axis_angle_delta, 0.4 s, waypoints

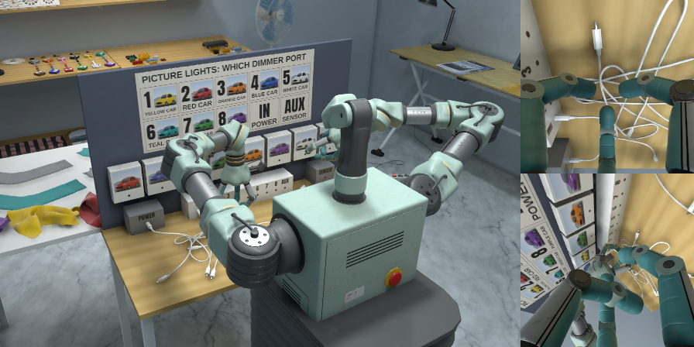R 471 -248 250, 68 38 -63, -73 44 -52, 33, tips 0 28 103, 20 11 146, -20 11 146. L 562 -27 76, 0 0 -100, -88 -47 0, 28, tips 0 22 132, 19 -11 132, -19 -11 133. Base. Camera -667 623 924, 76 -45 -47, -51 -86 0

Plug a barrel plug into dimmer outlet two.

right position: 0.0 0.0 0.0; rotation: -0.64 0.72 0.25 0.1; gripper: 3.3; thumb: 0.0 0.0 0.0; index: 0.1 0.0 0.1; middle: 0.0 0.0 0.0
left position: 1.6 -4.5 -6.5; rotation: 0.00 -0.01 -1.00 25.7; gripper: 2.8; thumb: 0.0 0.0 0.0; index: 0.0 0.0 0.0; middle: 0.0 0.0 0.0
base: 0.0 0.0 0.0
